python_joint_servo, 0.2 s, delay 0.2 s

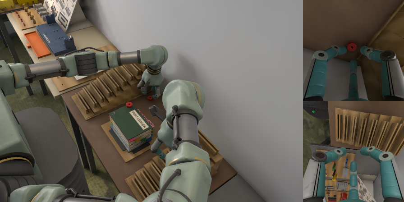R joints 133 50 -121 110 148 -103 106, 437 -282 234, 0 1 -100, 92 -40 0, 35, tips 0 -25 146, 22 13 146, -22 13 147. L joints 77 5 -61 45 98 -127 47, 656 112 42, 4 12 -99, -86 51 3, 36, tips 0 26 146, 23 -13 146, -22 -13 147. Torso joints 282. Base. Camera 136 -542 870, 43 53 -73, 81 -58 5
right.servo_j([2.329, 0.874, -2.116, 1.912, 2.588, -1.796, 1.857])
right.gripper.move(0.035)
right.move_thumb(0.000, -0.025, 0.146)
right.move_index(0.022, 0.013, 0.146)
right.move_middle(-0.022, 0.013, 0.147)
left.servo_j([1.339, 0.081, -1.062, 0.789, 1.715, -2.211, 0.827])
left.gripper.move(0.036)
left.move_thumb(0.000, 0.026, 0.146)
left.move_index(0.023, -0.013, 0.146)
left.move_middle(-0.022, -0.013, 0.147)
torso.move(0.282)
base.move(0.000, 0.000, 0.000)

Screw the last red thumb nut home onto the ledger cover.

right.move_index(0.022, 0.013, 0.147)
right.move_middle(-0.022, 0.013, 0.146)
left.servo_j([1.303, 0.071, -1.065, 0.769, 1.658, -2.142, 0.781])
